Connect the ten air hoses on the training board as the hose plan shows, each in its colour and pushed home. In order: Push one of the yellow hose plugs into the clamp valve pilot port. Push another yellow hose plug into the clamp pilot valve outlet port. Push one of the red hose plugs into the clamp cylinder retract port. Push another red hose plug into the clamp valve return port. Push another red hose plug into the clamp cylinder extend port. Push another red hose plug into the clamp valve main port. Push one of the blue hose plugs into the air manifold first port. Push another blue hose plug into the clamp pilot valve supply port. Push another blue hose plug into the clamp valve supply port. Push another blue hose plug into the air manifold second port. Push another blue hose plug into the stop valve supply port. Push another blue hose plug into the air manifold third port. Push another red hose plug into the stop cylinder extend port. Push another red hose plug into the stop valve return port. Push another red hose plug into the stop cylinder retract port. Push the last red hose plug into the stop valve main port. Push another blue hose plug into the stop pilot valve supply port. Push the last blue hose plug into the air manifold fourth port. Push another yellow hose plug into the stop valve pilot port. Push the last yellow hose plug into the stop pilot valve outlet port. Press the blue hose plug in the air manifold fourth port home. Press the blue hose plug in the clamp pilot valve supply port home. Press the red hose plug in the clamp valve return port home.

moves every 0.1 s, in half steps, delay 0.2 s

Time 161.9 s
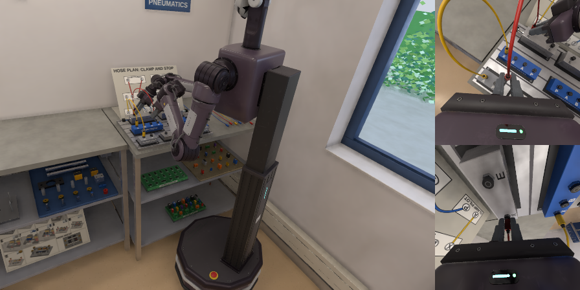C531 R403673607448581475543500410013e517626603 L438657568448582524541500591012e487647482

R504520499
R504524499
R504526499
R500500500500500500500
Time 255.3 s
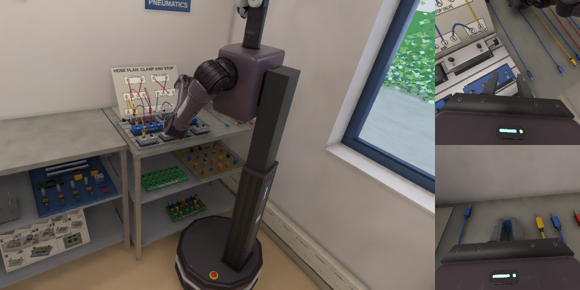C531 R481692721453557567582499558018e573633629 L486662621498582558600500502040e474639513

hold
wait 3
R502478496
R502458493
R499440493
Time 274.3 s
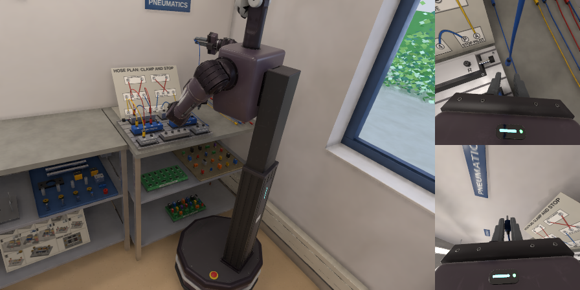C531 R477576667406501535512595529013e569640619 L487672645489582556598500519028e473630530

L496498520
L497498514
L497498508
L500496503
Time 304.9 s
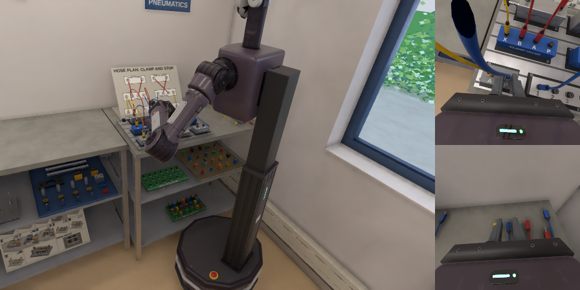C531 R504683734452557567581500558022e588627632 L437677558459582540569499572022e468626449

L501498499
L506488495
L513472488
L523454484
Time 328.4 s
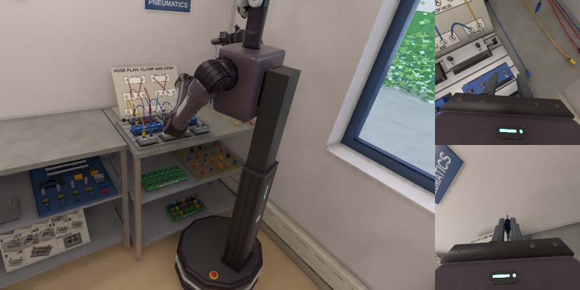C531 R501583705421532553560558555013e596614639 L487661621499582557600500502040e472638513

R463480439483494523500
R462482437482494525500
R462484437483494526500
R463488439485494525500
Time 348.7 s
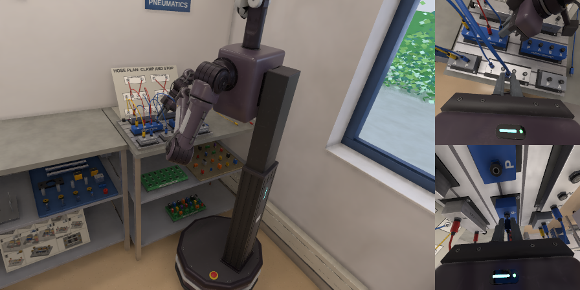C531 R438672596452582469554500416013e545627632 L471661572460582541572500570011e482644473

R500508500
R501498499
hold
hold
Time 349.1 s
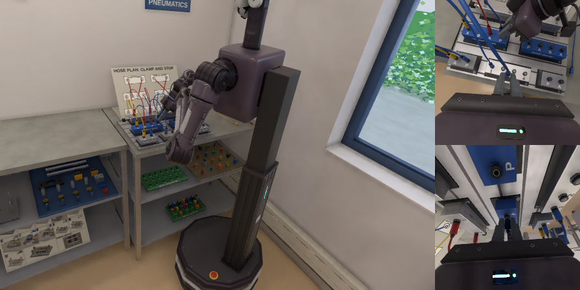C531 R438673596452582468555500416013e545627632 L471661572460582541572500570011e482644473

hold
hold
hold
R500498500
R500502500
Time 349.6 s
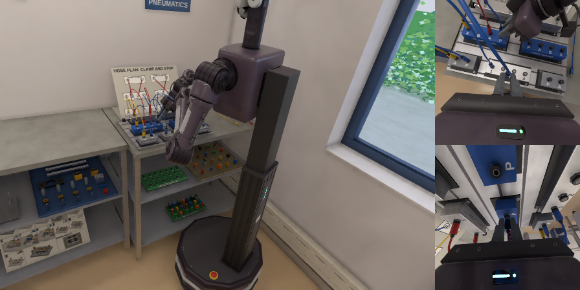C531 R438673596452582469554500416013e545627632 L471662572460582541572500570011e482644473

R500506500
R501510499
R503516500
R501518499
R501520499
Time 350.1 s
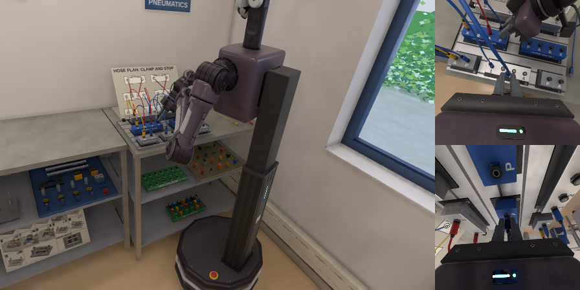C531 R438673596452582468555500416013e545627632 L471661572460582541572500570011e482644473

R500520500
R500518500
R500520500
R500522500
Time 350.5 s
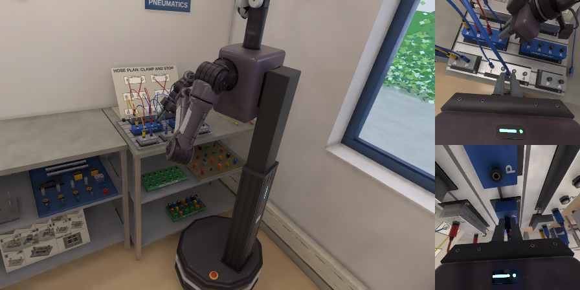C531 R438675596452581468555500416013e546627632 L471661572460582541572500570011e482644473

R499500499500500500500
R500500500501500499500
hold
hold
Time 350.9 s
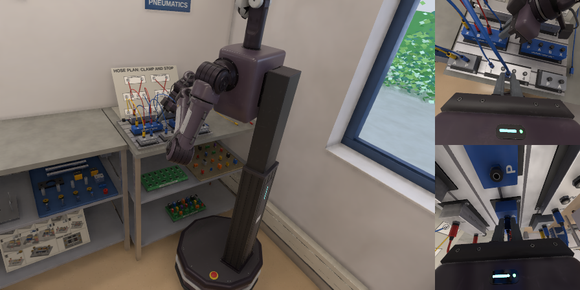C531 R438675596452581468555500417013e546627632 L471662572460582541572500570011e482644473

hold
hold
R500500500500502500500
hold
R501498499
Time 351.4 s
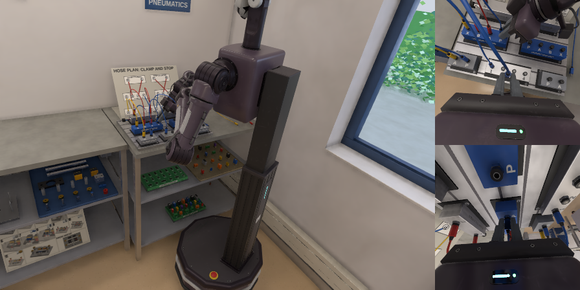C531 R438675596452582468555500417013e546627632 L471661572460582541572500570011e482644473

R501496499
R501494499
hold
R502492496
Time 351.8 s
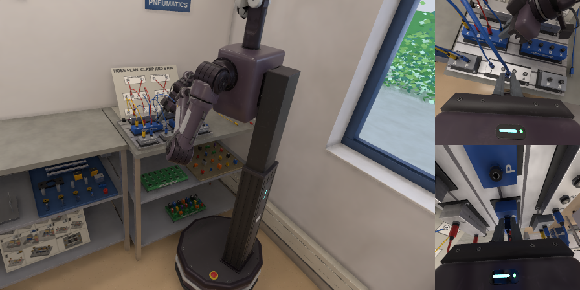C531 R438675596452582468554500416013e546627632 L471662572460582541572500570011e482644473

R502490496
R501498499500500500500
R503498497
hold
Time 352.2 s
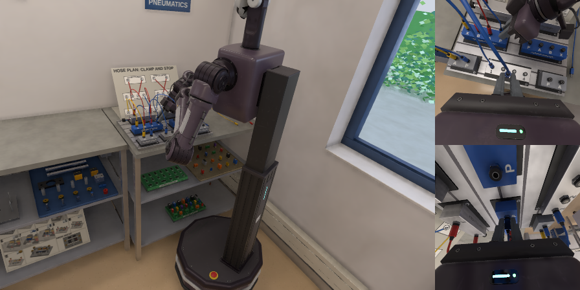C531 R438675595452582469554500416013e546627632 L471662572460582541572500570011e482644473

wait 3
R503498497500500500514
R503498497500500500509
hold
hold
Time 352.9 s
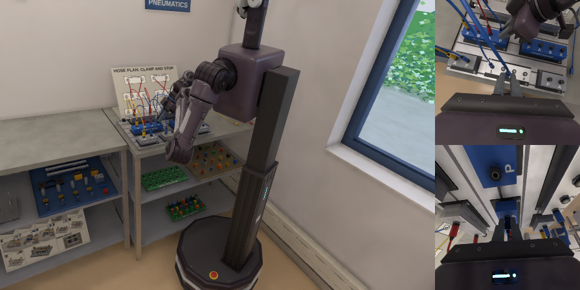C531 R438675595452582469554500416013e546627632 L471662572460582541572500570011e482644473

hold
hold
R501498501
R506488503
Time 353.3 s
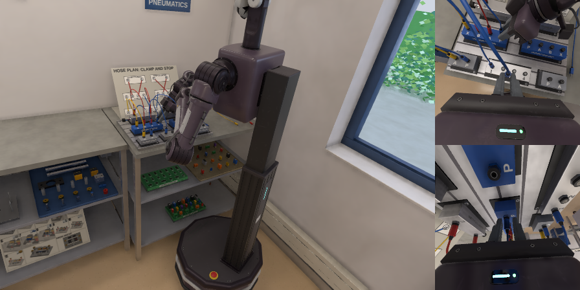C531 R438674595452582469554500416022e546627632 L471661572460582541572500570011e482644473

R511474506
R521460511
R530450515501498501500
R533454521503490506500
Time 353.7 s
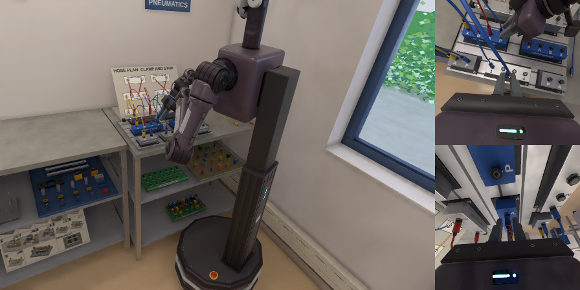C531 R440671596452582469554500416022e546627632 L471662572460582541572500570011e482644473

R532464523504480510500
R527476524507474513500
R524484524508470514500
R526488525509468516500
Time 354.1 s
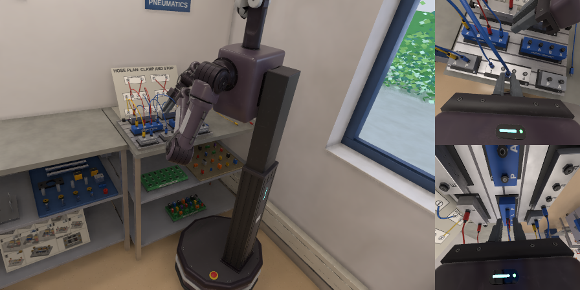C531 R447662601451580466562505422022e552624637 L471661572460582541572500570011e482644473

R526488528511468517500
R526488528511470517500 L500500500500496500500
R526490528511470517503 L499500501500492500500
R526492531511470517500 L497500500500490500500
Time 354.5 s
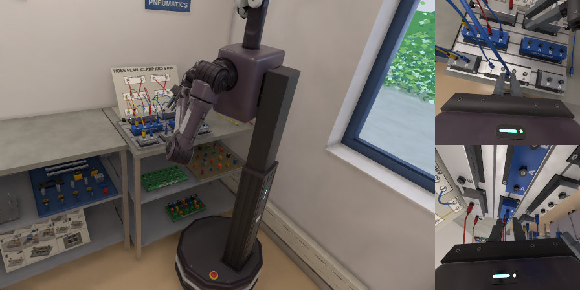C531 R452659607450577460577519440022e559621642 L471662572460582541571500570011e482644473

R524492532512470519500 L496500501500488500500
R523492534512472519500 L494502503500488500500
R521492535513472518503 L494502503500488500500
R518494535515472519495 L494502503501486501500
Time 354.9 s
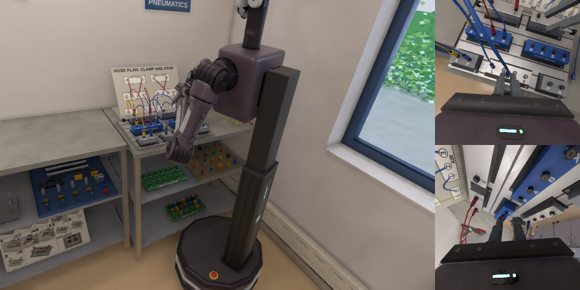C531 R458657614449574455585535461025e566617645 L470662573457582537565500576011e482644475

R517496536513472520500 L493502504501486501500
R518498538513472520500 L491504502500486500500
R517496539513472520505 L493504504500486500500
R517498542513474520500 L491502502500486500500
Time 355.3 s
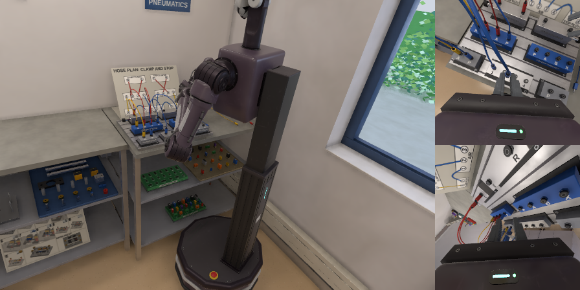C531 R462656622448571452585551484024e571613647 L468663574453582533557500582011e480644478

R515500546515476522500 L491502502500488500500
R514500547516476523500 L493504501501490499500
R515498549516476523500 L494506500501490499500
R511500550516476523500 L493508498500492500500
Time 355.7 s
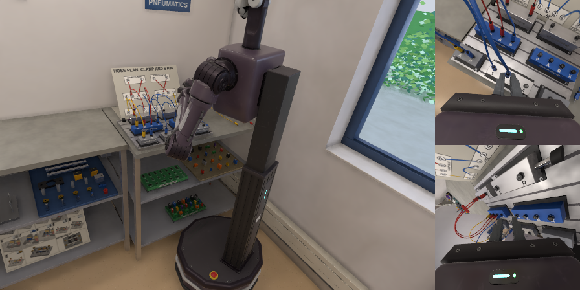C531 R466657632447568449576565506020e575610649 L466664575450582528549500587011e480645481

R508502553516476523500 L492512500
R508502556516478523500 L492518500500496500500
R510504561517480525500 L493520498
R508506568519482526500 L496518498500498500500
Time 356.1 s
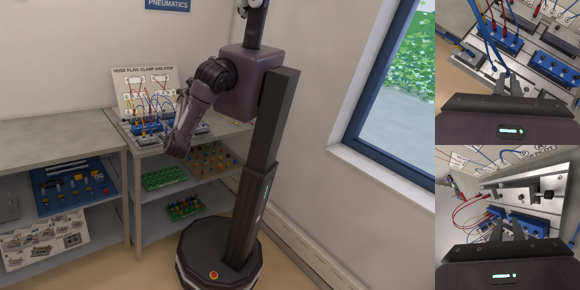C531 R469657644445564447560575528020e575606651 L465666576449582525544500590011e478644482

R505508574520484528500 L496514498500498500500
R506510581522486526500 L497508497
R509510590523488525500
R513510594524494527500
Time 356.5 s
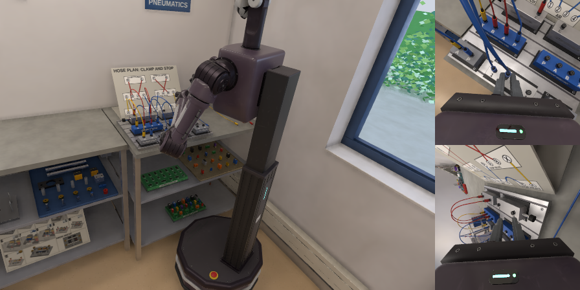C531 R471660661439560448539580546020e571603652 L463670576448582524543500591011e474643482

R517512596526498525500
R520516599527502521500 L501498499
R518516600528508518500
R523518601530514515500
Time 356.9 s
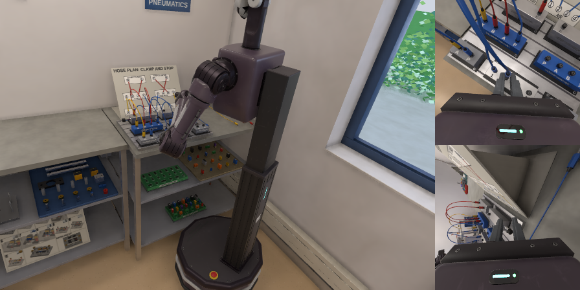C531 R474663682430556456522576561020e563599654 L463670576448582524543500590011e474643482

R528518602531518513500
R536518595529522508500e493510495
R539516587528524504500
R543518577527526500500
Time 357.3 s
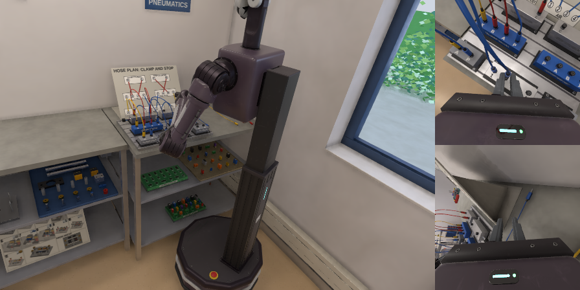C531 R480668705421556476522563575020e556597654 L463670576448582524543500590011e474643482

R546516571528528498500
R552514566527528497500
R558508561526528495500
R556506555526528493500
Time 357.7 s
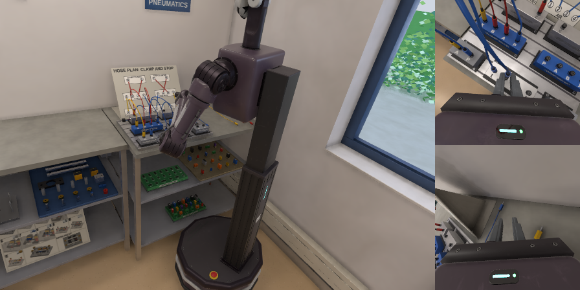C531 R489673723419558504537547580020e563601653 L463670576448582524543500590011e474643482

R554504550524528491500
R555502548523528490500
R560500545523528490500e545516484
R563500542523528490500
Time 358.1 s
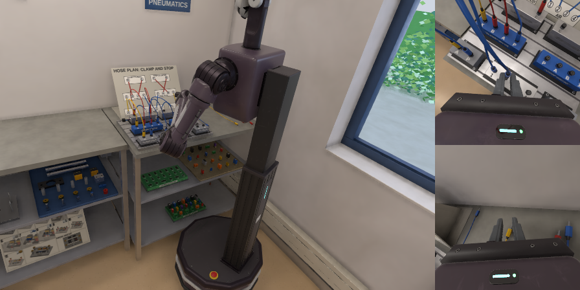C531 R501675735426560531556529578020e579606650 L463670576448582524543500590011e474643482

R563500540522528488500
R557500535520528487500
R548504532519526485500
R538514533515520489500
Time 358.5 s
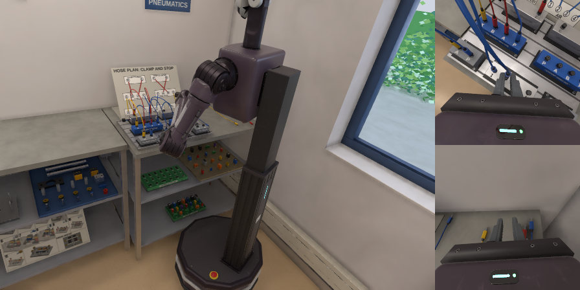C531 R515676745441559555573511567020e590608646 L463670576448582524543500590011e474643482

R530522535507510493500
R517526530503504497500
R503522521
R498514510
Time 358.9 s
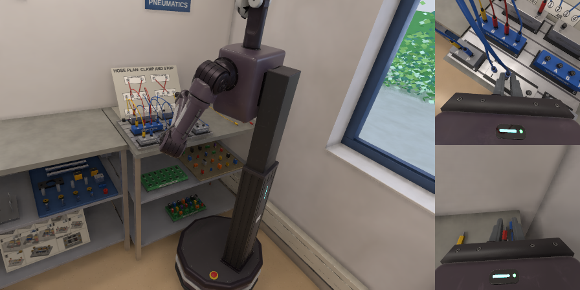C531 R522680754452557566581500559020e589610646 L463670576448582524543500590011e474643482

hold
hold
hold
hold
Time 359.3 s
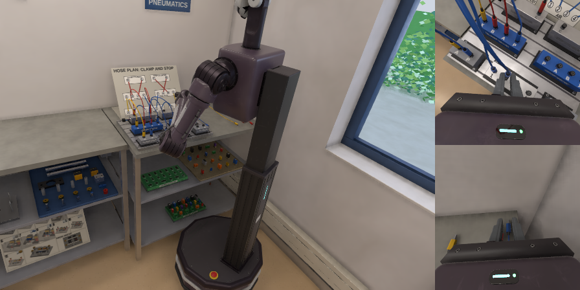C531 R522683756452557567581500558020e582612646 L463670576448582524543500590011e474643482

hold
R500496494
R499494493
L499498496
hold
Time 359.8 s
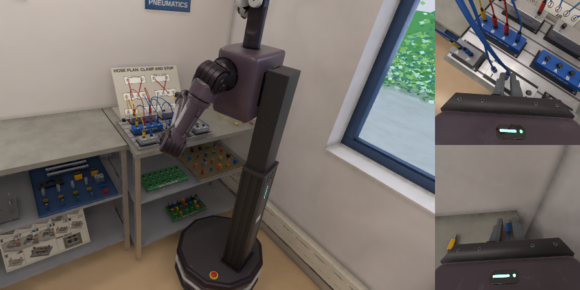C531 R522683756452557567581500558020e582612646 L463670576448582524543500590011e474643482

hold
hold
L501502499
L504506496
L505510493e494498503
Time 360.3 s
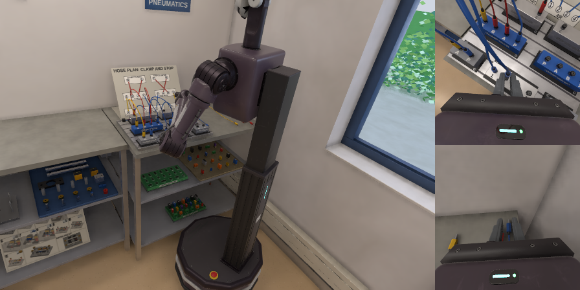C531 R522683756452557567581500558020e583612646 L463670576448582524543500590011e474643482

L503510492
L503510494
L502510496
L502510496
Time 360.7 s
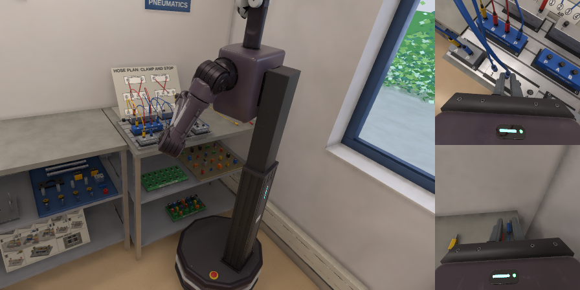C531 R522683756452557567581500558020e583612646 L464672576448582524543500591011e472642482

L502508496
L500504497
L500504497
L500506497
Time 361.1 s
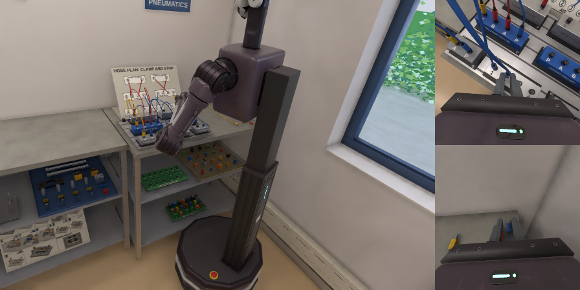C531 R522683756452557567581500558020e583612646 L464674575448582524543500590011e470641481

L500506497
L500508497
L501510499
L500498497500500500500
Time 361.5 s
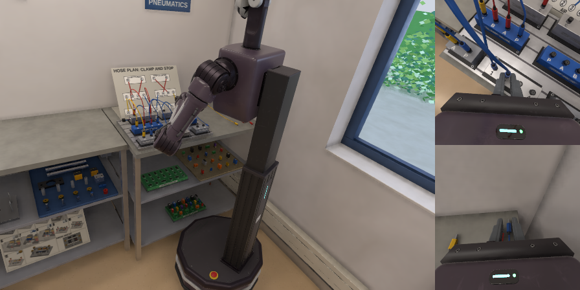C531 R522683756452557567581500558020e583612646 L464675575448582525543500591011e469640482

L503494497
hold
hold
hold
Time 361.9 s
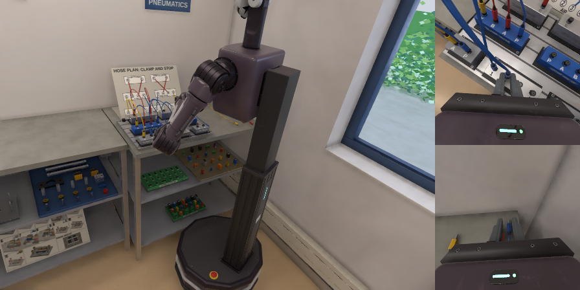C531 R522683756452557567581500558020e583612646 L464675576448582525542500591011e468640482

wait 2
L502502496
hold
L503504497
L503506497
